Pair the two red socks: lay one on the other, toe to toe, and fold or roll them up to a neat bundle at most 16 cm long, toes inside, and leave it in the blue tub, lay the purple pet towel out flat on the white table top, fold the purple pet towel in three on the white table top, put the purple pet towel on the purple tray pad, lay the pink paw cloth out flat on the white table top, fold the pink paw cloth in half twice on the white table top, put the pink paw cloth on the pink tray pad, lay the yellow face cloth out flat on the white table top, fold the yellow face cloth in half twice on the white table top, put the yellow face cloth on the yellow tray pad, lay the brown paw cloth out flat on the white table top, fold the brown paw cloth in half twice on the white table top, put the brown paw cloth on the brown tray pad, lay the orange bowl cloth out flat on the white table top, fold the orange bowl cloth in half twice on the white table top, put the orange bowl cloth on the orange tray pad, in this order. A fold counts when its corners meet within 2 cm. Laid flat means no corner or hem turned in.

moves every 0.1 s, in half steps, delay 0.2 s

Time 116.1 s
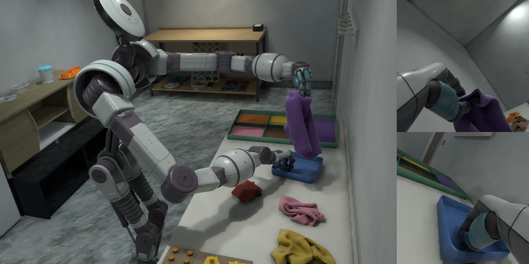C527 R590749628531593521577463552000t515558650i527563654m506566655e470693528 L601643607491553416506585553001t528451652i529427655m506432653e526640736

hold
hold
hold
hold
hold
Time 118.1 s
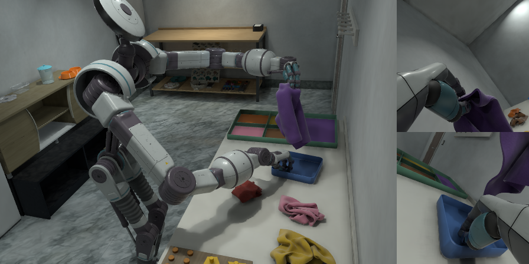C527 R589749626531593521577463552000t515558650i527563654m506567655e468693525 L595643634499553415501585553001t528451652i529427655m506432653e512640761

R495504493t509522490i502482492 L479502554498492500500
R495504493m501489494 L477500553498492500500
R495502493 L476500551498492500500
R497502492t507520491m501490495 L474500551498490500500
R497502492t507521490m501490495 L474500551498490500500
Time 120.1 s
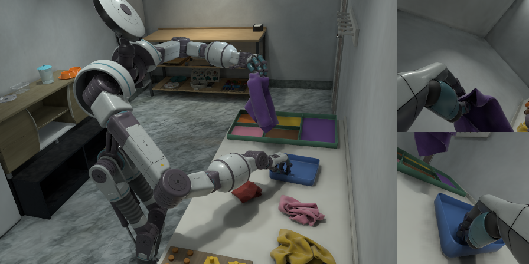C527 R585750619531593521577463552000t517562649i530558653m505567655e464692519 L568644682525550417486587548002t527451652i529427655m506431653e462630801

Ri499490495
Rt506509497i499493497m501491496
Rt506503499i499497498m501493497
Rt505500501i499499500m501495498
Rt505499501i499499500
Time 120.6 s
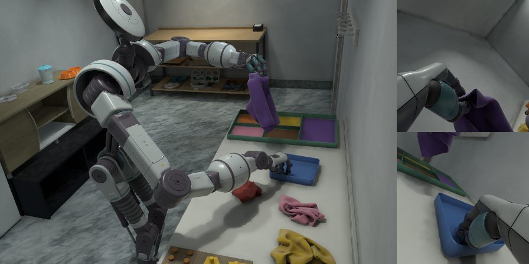C527 R585750619531593521577463552000t517562649i530559653m505568655e464692519 L568644682525549417486587547002t527451652i529427655m506431653e462630801

Rt505500500m501494497
Rt505498501i499500500m501495498
hold
R500494500
R500480500t505494502i500504500m501497498
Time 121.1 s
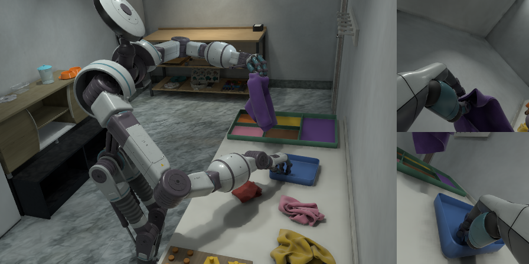C527 R585750619531593521577463552000t517561649i530559653m505568656e464692519 L568644682525549417486587547002t527451652i529427655m506431653e462630801

R500462500t505490503i500507501m501498498
R500446498t505484504i500513502m501503499
R498442498t505487504i500509502m500500499
R498450498498500502500t505484505i500511503m500502500
R494464499497500505500t505484505m500501500
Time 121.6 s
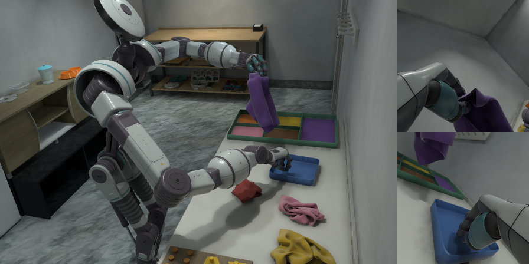C527 R585739619531593521577463552000t516561648i530560651m506570655e464688516 L568644682525549417486587547002t527451652i529427655m506431653e462630801

R486472492497500507500t505481505i500514503m501504499
R479478483495500507500t506485505i500511503m501500499
R470482477493498509500t506483504i500514503m500503499
R461486472493498509500t502495501i500503501m500501500
R456486467493498509500t500494500i500505500m500505500
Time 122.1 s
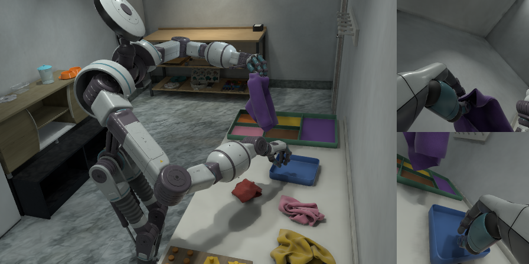C527 R581733616527595518579468553006t521546653i530571654m506572654e465684513 L568644682525549417486587547002t527451652i529427655m506431653e462631801

R451490464495500509500t500497500i500502500m500502500
R451488464495500509500t500495500i500504500m500505500
R449494464494498511500t500498500i500502500m500501500
R451494466494498511500t500495500i500505500m500504500
R454498467493498509500t500498500i500502500m500502500 L500500500
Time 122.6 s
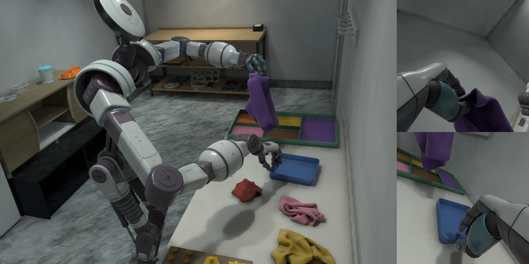C527 R567729606518597513580478555019t521538653i530577655m506578654e458676501 L568644682525549417486587547002t527451652i529427655m506431653e462631801

R454500471495498509500t500495500i500505500m500505500
R455500473495498509500t500498500i500502500m500502500
R452502472493498509500t500495500i500505500m500505500
R452504472493498509500t500498500i500502500m500502500
R453506474493498509500t500495500i500505500m500505500
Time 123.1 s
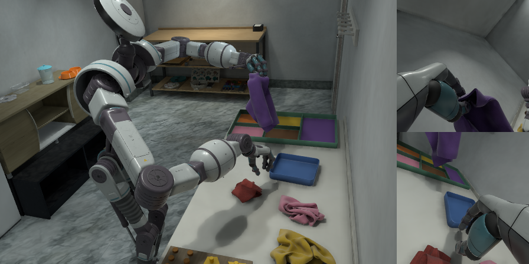C527 R554730598511599508581487558029t521534653i530583655m506582654e451671494 L568644682525549417486587547002t527451652i529427655m506431653e462630801

R453508476495498509500t500498500i500502500m500502500
R455512475495498509500t500495500i500505500m500505500
R459514477493498509500t500498500i500501500m500502500
R466516481493498509500t501495500i500504500m500505500
R473520486495498507500t501498500i500502500m500502500
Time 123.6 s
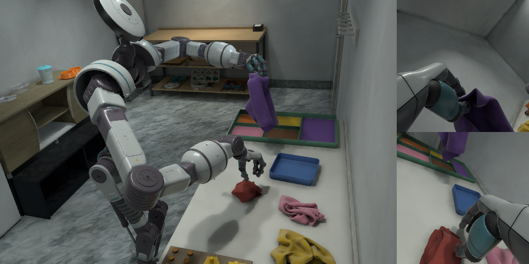C527 R542732591504600503580495559040t521528653i530588655m506588654e444668488 L568644682525549417486587547002t527451652i529427655m506431653e462631801

R482532489t500495500i500505500m500504500
R488542492498500502500t500493500i500507500m500506500
R491544495t500490500i500510500m500510500
R494534499t500488500i500511500m500511500
R498518498t500488500i500511500m500511500
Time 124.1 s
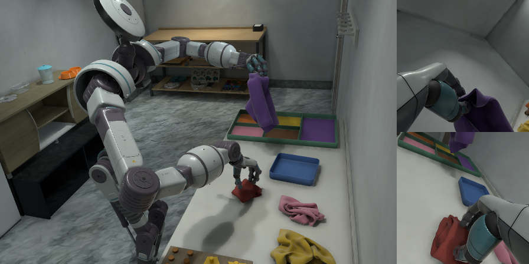C527 R537741589500600500580500560055t521521653i530596655m506596654e441669488 L568644682525549417486587547002t527451652i529427655m506431653e462630801

Rt500488500i500511500m500511500
R500500500t500489500i500511500m500511500
Rt500489500i500511500m500511500
Rt500489500i500511500m500511500
Rt500488500i500509500m500511500
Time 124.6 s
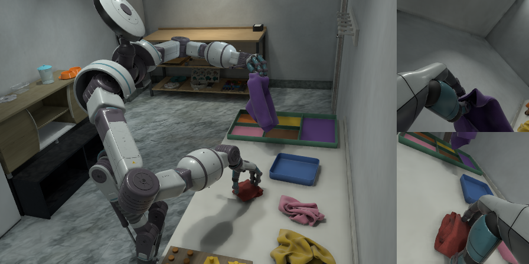C527 R537743588500600500580500560087t521504653i530612655m506612654e441670488 L568644682525549417486587547002t527451652i529427655m506431653e462630801

Rt500489499i500511499m500511500
Rt500491499i500509499m500510500
hold
hold
hold
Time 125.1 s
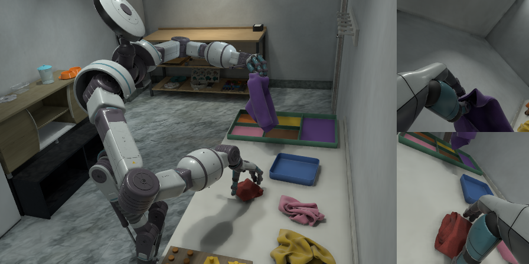C527 R537743588500600500580500560119t521487652i530630654m505630655e441670488 L568644682525549417486587547002t527451652i529427655m506431653e462630801

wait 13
R500496500
R500492500
R500490500
R500490500
R500490500
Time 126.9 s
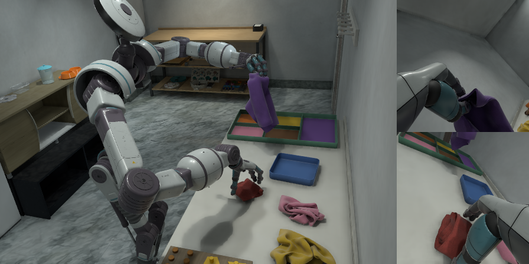C527 R537742588500600500580500560119t521486652i530628654m505630655e441669488 L568644682525549417486587547002t527451652i529427655m506431653e462630801

R500490500
R500494500
hold
hold
hold
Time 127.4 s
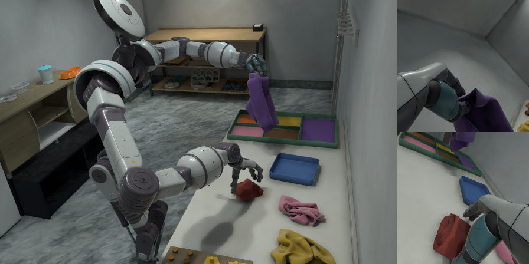C527 R537740588500600500580500560119t521486652i530628654m505630655e441669487 L568644682525549417486587547002t527451652i529427655m506431653e462630801

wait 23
R500506500
R500512500
R500518502
R502522502
R502526500
R500528500
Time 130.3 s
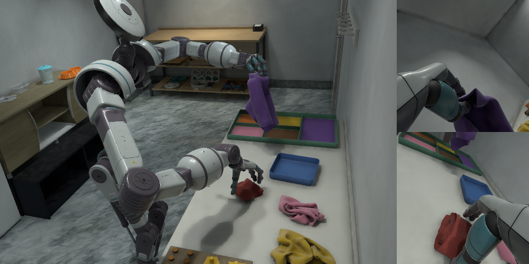C527 R537743589500600500580500560119t521486652i530628654m505630655e441670488 L568644682525549417486587547002t527451652i529427655m506431653e462630801

R500526500
R500524500
R502520500500500500500
R500516500
hold
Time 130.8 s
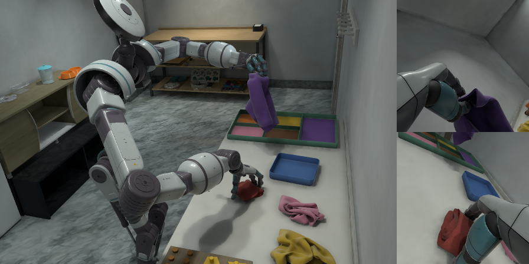C527 R537750589500600500580500560119t521486652i530628654m506630655e441673490 L568644682525549417486587547002t527451652i529427655m506431653e462630801

hold
hold
Ri499502499
hold
Rt500504501i500497500m500496500
Rt500507502i500499500m500499500
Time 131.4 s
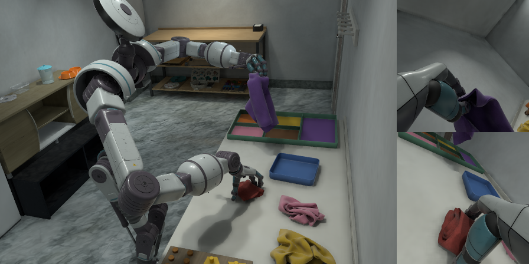C527 R537750589501600501580498560119t521486652i530627654m506631654e440673489 L568644682525549417486587547002t527451652i529427655m506431653e462631801

Rt500514504i500495502m500496501
Rt500505500i500501499
Rt500503499i500499499m500494500
Ri500498499
Ri500496500
